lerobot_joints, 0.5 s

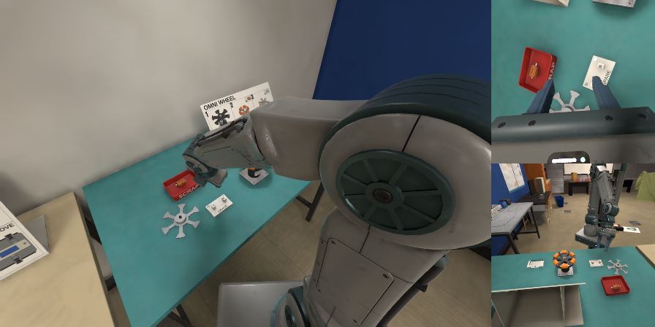R joints -10 2 32 125 -27 31 -89, 430 255 158, 45 11 -88, -41 -86 -31, 58. Torso joints 464. Base. Head -2 43. Camera 6 147 621, 73 -2 -68, -3 -100 0
{"j1.pos": -9.5, "j2.pos": 2.3, "j3.pos": 31.9, "j4.pos": 124.6, "j5.pos": -27.4, "j6.pos": 31.2, "j7.pos": -89.2, "grip.pos": 52, "t1.pos": 464.4, "forward.pos": 0.0, "left.pos": 0.0, "turn_left.pos": 0.0, "pan.pos": -1.9, "tilt.pos": 43.0}

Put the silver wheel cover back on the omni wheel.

{"j1.pos": -26.8, "j2.pos": 15.8, "j3.pos": 36.3, "j4.pos": 118.6, "j5.pos": -51.6, "j6.pos": 46.6, "j7.pos": -65.1, "grip.pos": 52, "t1.pos": 464.4, "forward.pos": 0.0, "left.pos": 0.0, "turn_left.pos": 0.0, "pan.pos": -2.0, "tilt.pos": 43.0}
